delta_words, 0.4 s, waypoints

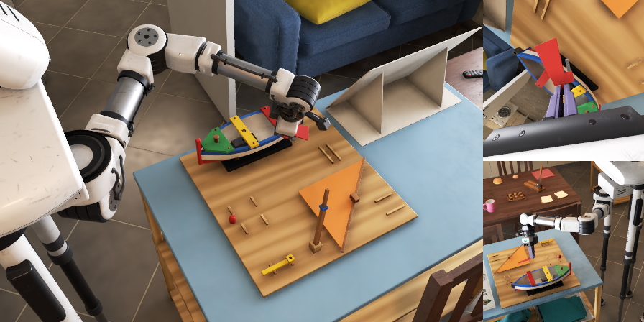R 96 894 897, -16 88 44, -20 41 -89, 5. Base. Camera 1073, 0 76 66, 100 1 0

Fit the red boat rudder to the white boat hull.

R right 63 up 22 away 81 tipaway 11 cw 15 tipleft 20 close 5 B500500500
